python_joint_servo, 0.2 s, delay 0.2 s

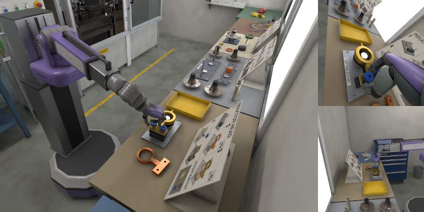R joints 13 85 98 33 -68 -66, 675 -39 955, -2 0 -100, 70 71 -1, 38, tips 15 21 122, 24 74 123, 6 74 123, -9 30 77, -18 32 68. Torso joints 711. Camera 1012 -617 1594, -37 69 -62, 86 50 4
arm.servo_j([0.227, 1.477, 0.098, 0.584, -1.185, -1.155])
arm.gripper.move(0.038)
arm.move_thumb(0.015, 0.021, 0.122)
arm.move_index(0.024, 0.074, 0.123)
arm.move_middle(0.006, 0.074, 0.123)
arm.move_ring(-0.009, 0.030, 0.077)
arm.move_little(-0.018, 0.032, 0.068)
torso.move(0.711)

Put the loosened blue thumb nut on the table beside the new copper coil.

arm.servo_j([0.071, 1.468, 0.038, -0.069, -0.835, 0.119])
arm.move_middle(0.006, 0.073, 0.123)
arm.move_ring(-0.009, 0.031, 0.077)
arm.move_little(-0.018, 0.033, 0.070)
